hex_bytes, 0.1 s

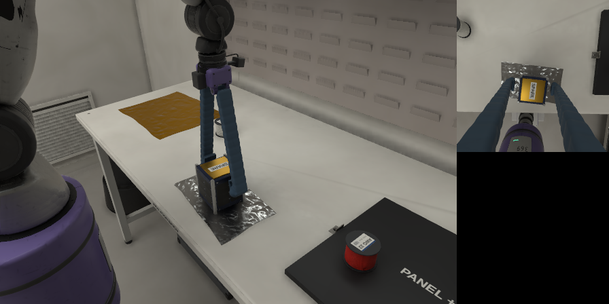R -49 539 770, 0 100 0, 51 0 -86, 140. Camera 626, -3 52 85, 100 6 0

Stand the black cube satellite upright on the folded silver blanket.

80080080080080080043D
